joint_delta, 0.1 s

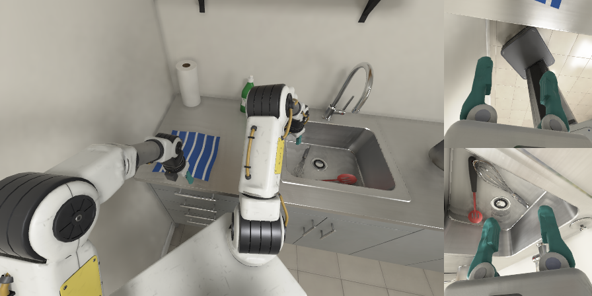R joints 37 45 -30 94 23 30 15, 287 -632 1010, 1 -32 -95, 100 1 1, 49. L joints -35 28 11 104 -6 45 -3, 366 -119 1054, 3 -5 -100, -79 -62 0, 61. Torso joints 760. Camera 4 -46 1656, 51 -35 -79, -57 -82 0

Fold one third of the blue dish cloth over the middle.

R418495462507503552621500 L510535524470485486417500
